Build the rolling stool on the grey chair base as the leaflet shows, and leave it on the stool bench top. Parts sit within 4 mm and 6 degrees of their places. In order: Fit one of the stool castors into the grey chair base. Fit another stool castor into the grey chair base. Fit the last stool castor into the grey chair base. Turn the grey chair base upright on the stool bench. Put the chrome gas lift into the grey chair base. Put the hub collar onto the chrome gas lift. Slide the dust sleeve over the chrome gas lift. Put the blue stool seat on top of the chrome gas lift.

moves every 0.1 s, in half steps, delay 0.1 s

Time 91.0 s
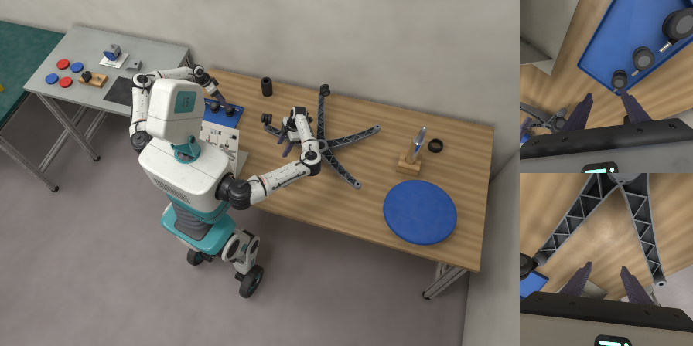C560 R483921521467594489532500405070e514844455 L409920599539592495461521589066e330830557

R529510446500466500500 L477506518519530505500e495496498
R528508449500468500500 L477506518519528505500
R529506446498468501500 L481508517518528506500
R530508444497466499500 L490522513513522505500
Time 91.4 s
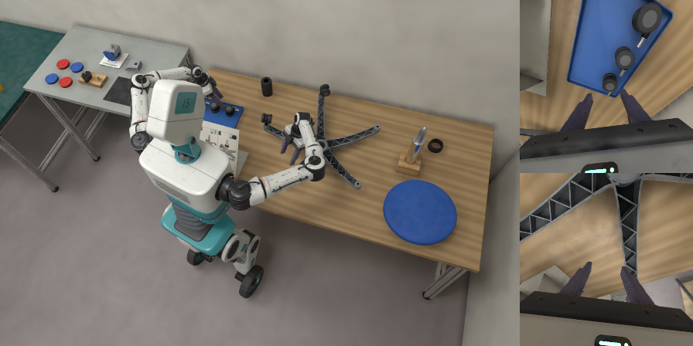C560 R490923509471594482555501416070e517843449 L404922603535594501482506598066e329829557

R529506446497466499500 L502538510508512503500
R528504453500470500500 L511548506504506500500
R527504460500474500500 L516548502
R517502473498482501500 L512534502
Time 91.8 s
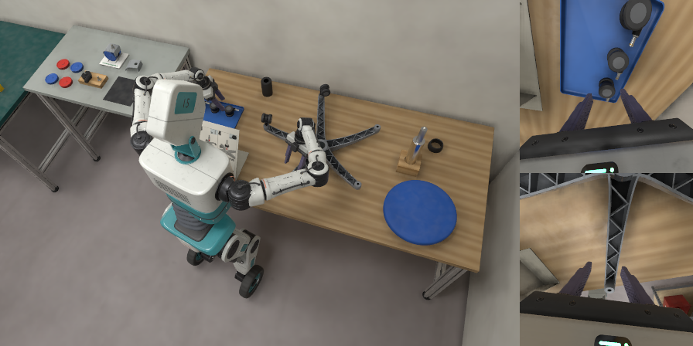C560 R496924497476594475574500432070e520843443 L405931605534594502491501600066e332834558

R508500488498492501500e501492497 L507518501
hold
hold
hold
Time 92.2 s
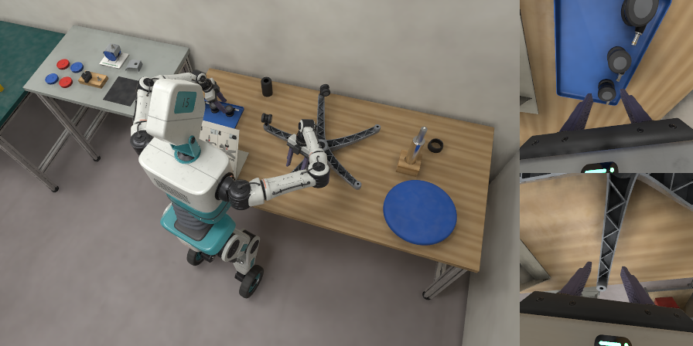C560 R498924495478594473578500437070e520842441 L406934605534594503491500600066e334836558

L500500500
hold
R499502498 L503502501
R498506496 L503504501
R493516494 L506512499
R490526491502502499500 L510520502
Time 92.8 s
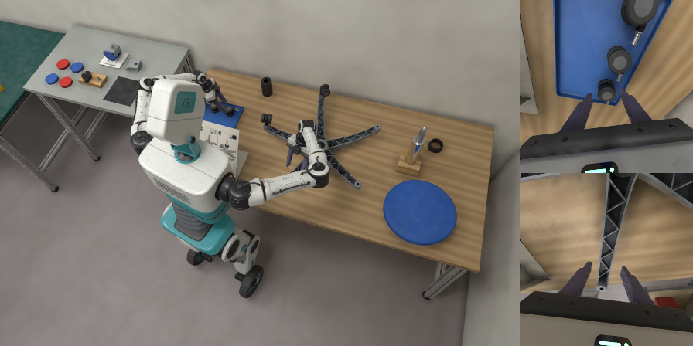C560 R498925494478594473577500437070e520842441 L407935605534594503491500600066e335837558

R489534489 L514530503
R488538488500502500500 L514538503500498500500
R487542486 L516540502
R487544486 L513540501
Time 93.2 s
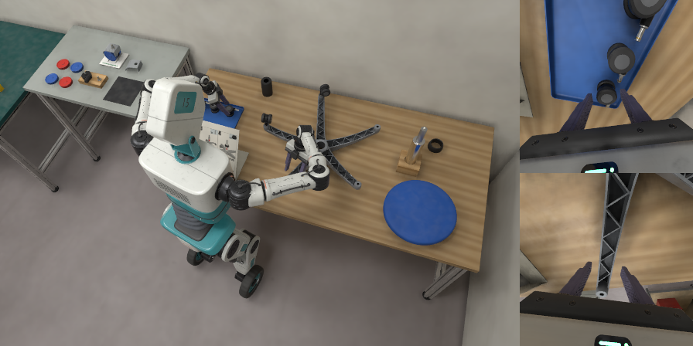C560 R495932492478594473577500436070e520846439 L409941605534594503490501600066e339841558

R491540489 L511532500
R494532492 L509524501
R496520495 L505514502
hold
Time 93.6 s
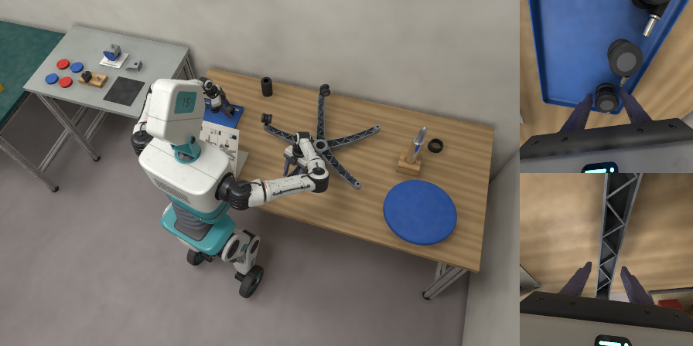C560 R493941489477594473577500436070e520850439 L412948606534594503490501600066e344847558

R498502501 L502500499
hold
R500500500 L500500500
hold
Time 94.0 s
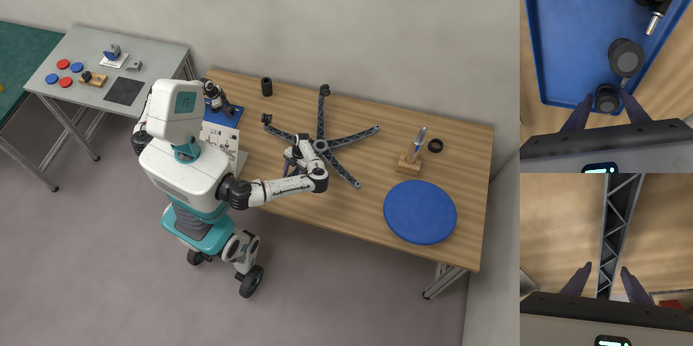C560 R493942489477594473577500436070e520850439 L412949606534594503490500599066e344847557

R500500500500500500460 L500500500500500500460
R500500500500500500460 L500500500500500500460
R500500500500500500460 L500500500500500500460
hold
R500500500500500500460 L500500500500500500460
R500500500500500500460 L500500500500500500490
